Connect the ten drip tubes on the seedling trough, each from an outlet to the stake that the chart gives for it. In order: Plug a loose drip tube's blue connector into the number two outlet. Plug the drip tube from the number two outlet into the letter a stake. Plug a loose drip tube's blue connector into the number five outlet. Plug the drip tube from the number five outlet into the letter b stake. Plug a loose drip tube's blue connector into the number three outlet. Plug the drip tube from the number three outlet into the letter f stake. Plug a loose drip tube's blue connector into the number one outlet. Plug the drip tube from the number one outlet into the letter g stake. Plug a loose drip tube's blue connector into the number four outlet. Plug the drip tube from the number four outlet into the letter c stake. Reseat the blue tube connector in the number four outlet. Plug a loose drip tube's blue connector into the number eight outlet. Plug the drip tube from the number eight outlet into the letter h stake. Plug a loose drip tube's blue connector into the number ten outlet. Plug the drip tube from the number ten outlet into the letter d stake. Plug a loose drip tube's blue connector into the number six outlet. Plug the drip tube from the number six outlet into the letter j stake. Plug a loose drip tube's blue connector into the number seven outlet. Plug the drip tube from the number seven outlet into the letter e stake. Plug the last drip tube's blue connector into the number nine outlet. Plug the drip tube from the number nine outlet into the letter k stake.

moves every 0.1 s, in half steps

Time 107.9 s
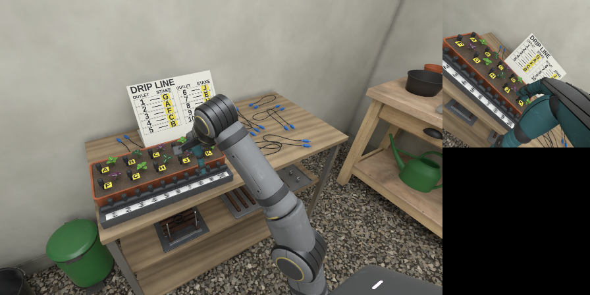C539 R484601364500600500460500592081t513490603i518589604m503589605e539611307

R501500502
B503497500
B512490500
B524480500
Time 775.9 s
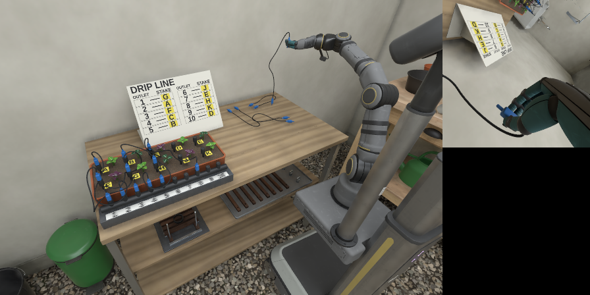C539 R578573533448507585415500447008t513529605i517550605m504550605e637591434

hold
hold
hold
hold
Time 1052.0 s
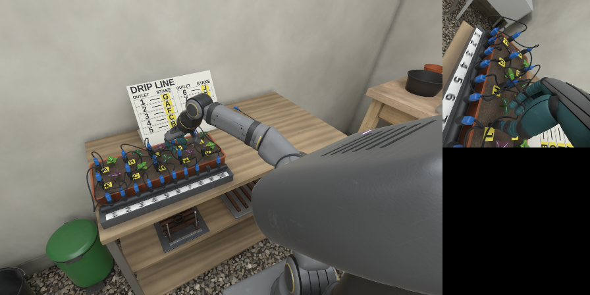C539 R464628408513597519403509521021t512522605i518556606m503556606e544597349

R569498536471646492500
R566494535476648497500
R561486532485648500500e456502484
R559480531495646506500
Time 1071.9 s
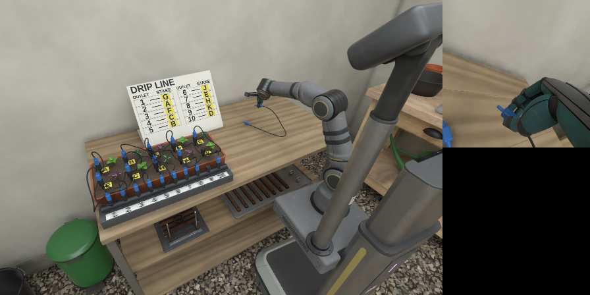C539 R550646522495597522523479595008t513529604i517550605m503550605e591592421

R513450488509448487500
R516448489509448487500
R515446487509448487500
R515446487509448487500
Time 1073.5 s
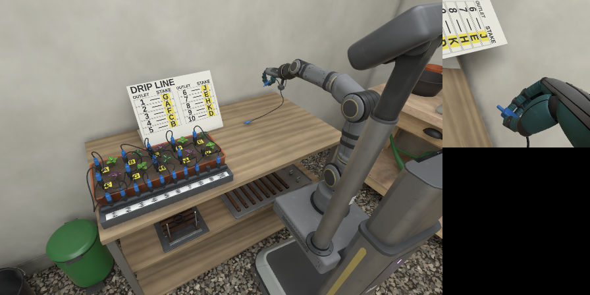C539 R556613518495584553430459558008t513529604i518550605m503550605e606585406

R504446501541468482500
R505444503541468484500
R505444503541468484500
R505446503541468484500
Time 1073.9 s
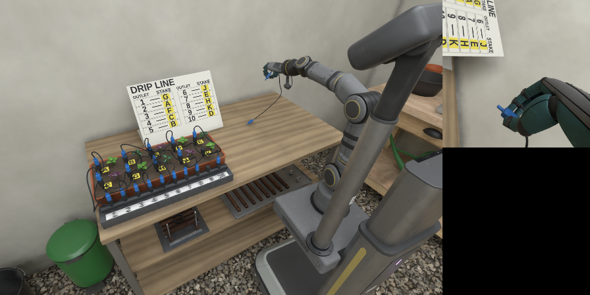C539 R556605518492572569418456536008t513529604i518550605m503550605e607585404

R505446503543468483500
R505446503543468483500
R506446505543468483500
R504448505541468484500
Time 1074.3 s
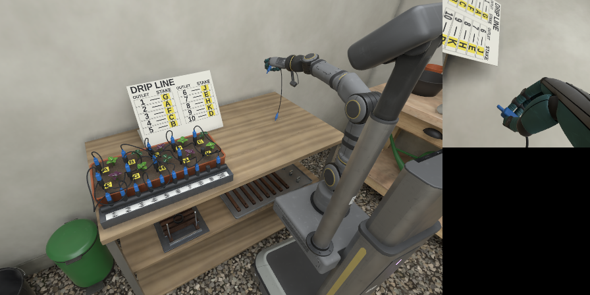C539 R557596519485557581410458513008t513529604i518550605m503550605e608585404

R504452505541468484500
R503454503541468484500
R503454503541470484500
R504452505541468484500
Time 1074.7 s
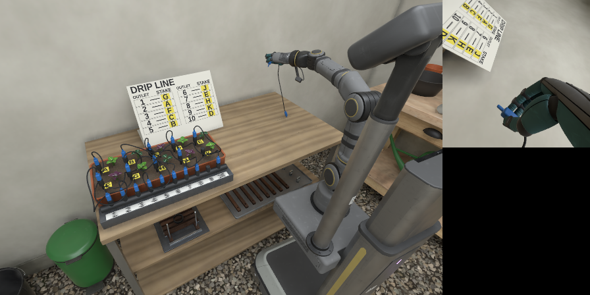C539 R557589520475541588407466489008t513529604i518550605m503550605e608585406

R502452508541468484500
R502452508541468484500
R502452508541468484500
R502452508541470484500
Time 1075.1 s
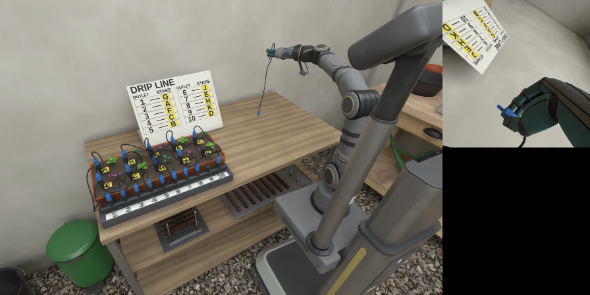C539 R557581520463525590408479468008t513529604i518550605m503550605e608586411

R502454508539470484500
R502460508535472485500
R501466504530476487500
R503474503524482491500
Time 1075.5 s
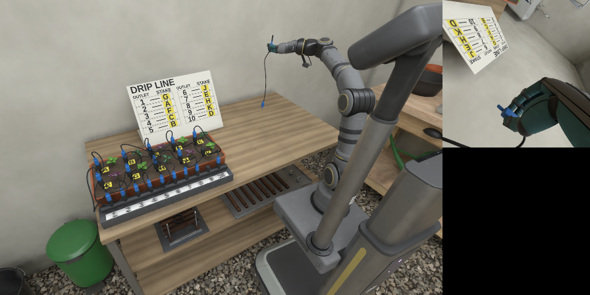C539 R557574521451511587413494452008t513529604i518550605m503550605e608588418

hold
hold
Rt500514495m501494498
hold
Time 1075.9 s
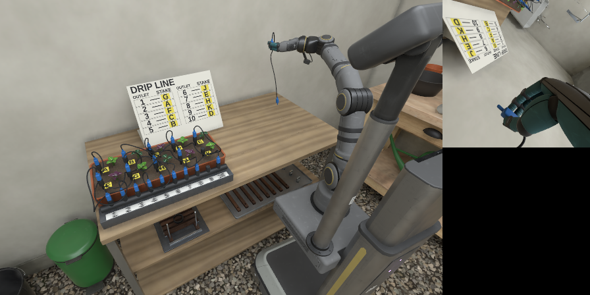C539 R557572521448507585415499448008t513529604i518550605m503550605e608589421

hold
hold
hold
R499500502
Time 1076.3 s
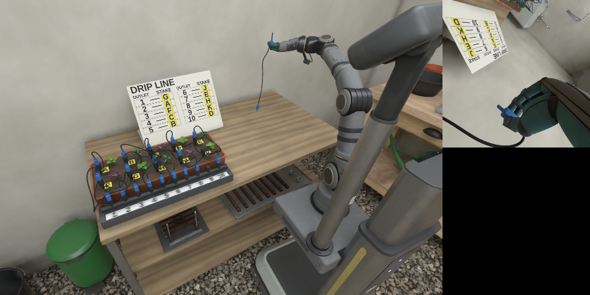C539 R557572521448507585415499448008t513529604i518549605m504550605e608589421

hold
hold
hold
hold
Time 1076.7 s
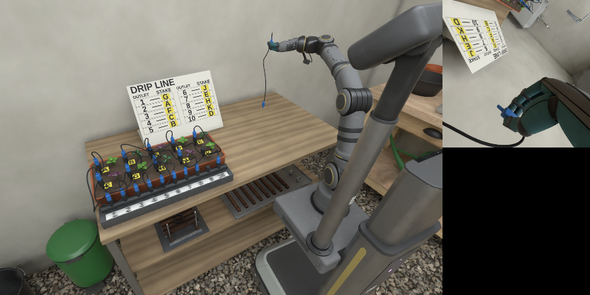C539 R556572521448507585415499448008t513529604i518549605m504550605e608589421

hold
B499501500
B494504500
B488509500
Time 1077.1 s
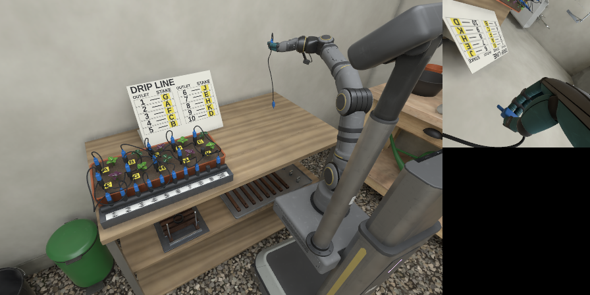C539 R556572521448507585415499448008t513529604i518549605m504550605e608589420

B481514500
R499496498502500499500 B474518500
R499498498 B467522500
Rt502514495m500494497 B462527500
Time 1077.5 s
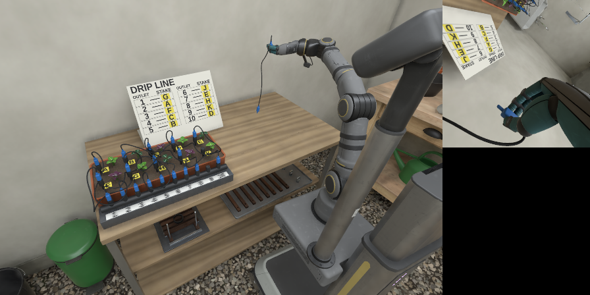C539 R554572510448506585415499448008t513529604i518549605m504550605e606589409

B457531500
B452534501
B447537501
B443540500
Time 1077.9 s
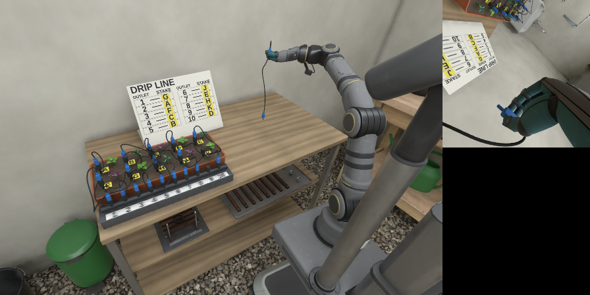C539 R549572490448506585415500447008t513529604i518549605m504550605e601589387

B440542500
B438544500
B437545501
B436546500
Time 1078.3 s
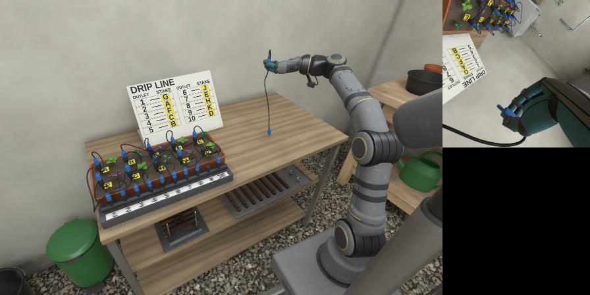C539 R542572458448506585415500447008t513529604i518549605m504550605e594589357

B436545500
B436544500
B438543501
B441542501
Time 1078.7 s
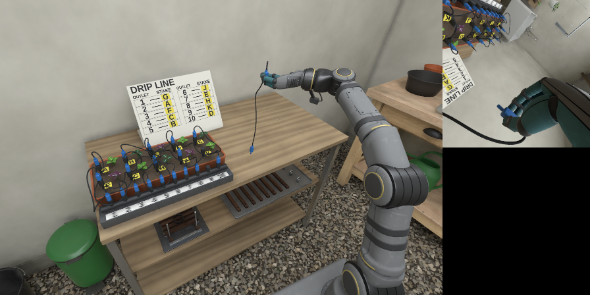C539 R536572427447506585415500447008t513529604i518549605m504550605e588589327

B444540500
B447537500
B452534500
B457531500
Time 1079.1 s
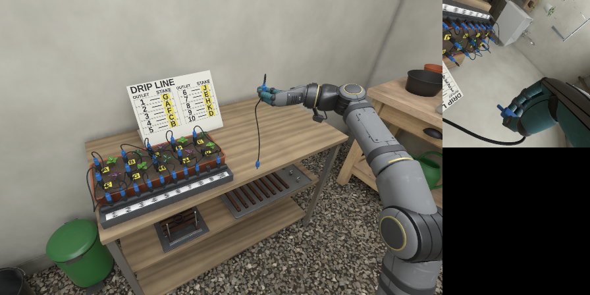C539 R530572402447506585415500447008t513529604i518549605m504550605e583589302

B462527500
B468523500
R503500503 B474518501
B481513500
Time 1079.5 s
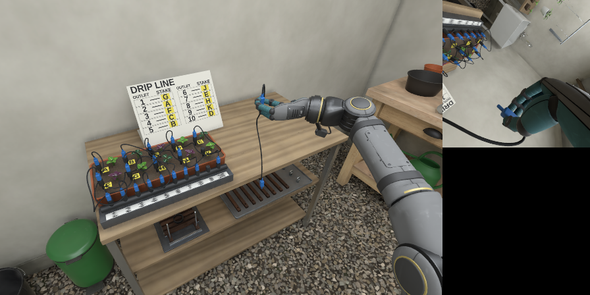C539 R527572386447506585415500447008t513529604i518549605m504550605e579589286

B488508500
hold
hold
hold
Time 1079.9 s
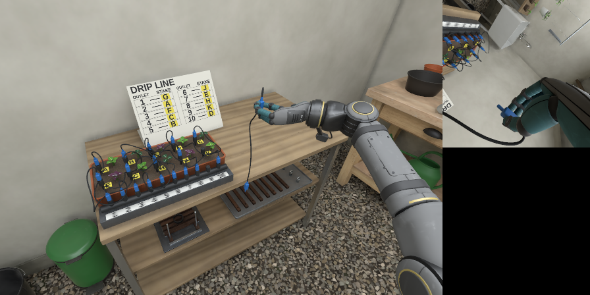C539 R526572382447506585415500447008t513529604i518549605m504550605e578589282

hold
hold
hold
hold
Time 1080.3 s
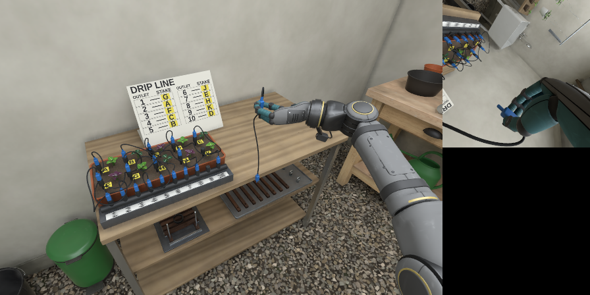C539 R526572383447506585415500447008t513529604i518549605m504550605e578589282

hold
hold
Rt500515495
hold
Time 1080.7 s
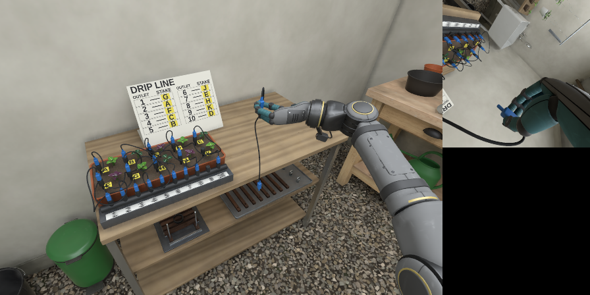C539 R526572383447506585415500447008t513529604i518549605m504550605e578589282

hold
hold
hold
hold
